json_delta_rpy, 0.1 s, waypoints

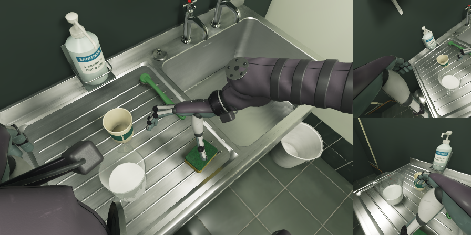R 522 -89 1047, -19 54 -82, 93 37 3, 114, tips 15 -39 128, 21 126 128, 4 128 128, -13 126 126, -30 126 108. L 502 168 1294, 0 0 -100, -100 0 0, 114, tips 15 24 137, 21 -109 141, 4 -109 141, -13 -110 136, -28 -111 118. Camera 328 83 1615, 39 -34 -86, -62 -79 3

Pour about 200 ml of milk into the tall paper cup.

{"right": {"position": {"x": 1.2, "y": 23.2, "z": -35.5}, "rotation": {"roll": 9.5, "pitch": 3.7, "yaw": -6.5}, "thumb": {"thumb_x": 0.0, "thumb_y": 0.5, "thumb_z": 1.4}, "index": {"index_x": 0.0, "index_y": -2.9, "index_z": 2.4}, "middle": {"middle_x": 0.0, "middle_y": -3.7, "middle_z": 4.1}, "ring": {"ring_x": 0.0, "ring_y": -1.2, "ring_z": 1.1}, "little": {"little_x": 0.0, "little_y": -1.0, "little_z": 1.1}}, "left": {"position": {"x": -0.7, "y": 0.0, "z": 0.0}}}
